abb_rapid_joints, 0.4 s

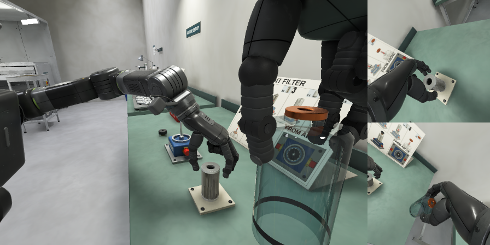R joints 131 60 -85 76 87 -89 16, 561 -420 1125, 0 0 -100, 100 1 0, 50, tips 15 13 124, 24 78 126, 7 79 125, -10 43 56, -22 42 51. L joints 112 -6 -94 58 83 -60 34, 604 -170 938, 0 0 -100, -82 57 0, 56, tips 15 -13 125, 23 -85 126, 6 -82 125, -10 -40 65, -21 -39 59. Torso joints 180. Camera 440 -517 1183, 27 91 -32, 96 -29 -3
T_ROB_R: MoveAbsJ [131.1,59.5,-85.4,75.7,87.2,-89.0,15.5], vmax, fine, tool0;
T_ROB_R: g_MoveTo 50.0;
T_ROB_R: Set_thumb [14.8,13.1,124.2];
T_ROB_R: Set_index [24.4,77.8,125.9];
T_ROB_R: Set_middle [6.6,78.5,124.9];
T_ROB_R: Set_ring [-9.8,43.0,55.9];
T_ROB_R: Set_little [-22.0,41.9,50.5];
T_ROB_L: MoveAbsJ [112.0,-6.3,-94.0,57.8,83.5,-60.2,34.0], vmax, fine, tool0;
T_ROB_L: g_MoveTo 55.8;
T_ROB_L: Set_thumb [14.9,-12.7,124.7];
T_ROB_L: Set_index [23.4,-84.6,125.7];
T_ROB_L: Set_middle [6.2,-82.3,125.2];
T_ROB_L: Set_ring [-9.9,-40.3,65.3];
T_ROB_L: Set_little [-21.3,-39.3,58.7];
Set_torso [180.4];

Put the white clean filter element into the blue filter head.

T_ROB_R: g_MoveTo 35.0;
T_ROB_R: Set_thumb [17.3,43.1,117.3];
T_ROB_R: Set_index [21.9,63.1,123.0];
T_ROB_R: Set_middle [6.5,63.2,120.1];
T_ROB_R: Set_ring [-10.0,42.8,55.8];
T_ROB_R: Set_little [-21.3,41.1,50.8];
T_ROB_L: MoveAbsJ [111.6,-6.3,-94.0,57.9,83.0,-60.0,34.2], vmax, fine, tool0;
T_ROB_L: g_MoveTo 57.8;
T_ROB_L: Set_thumb [15.0,-10.5,124.3];
T_ROB_L: Set_index [23.4,-82.6,125.6];
T_ROB_L: Set_middle [6.3,-82.5,125.8];
T_ROB_L: Set_ring [-10.0,-40.5,65.4];
T_ROB_L: Set_little [-21.3,-39.4,59.4];
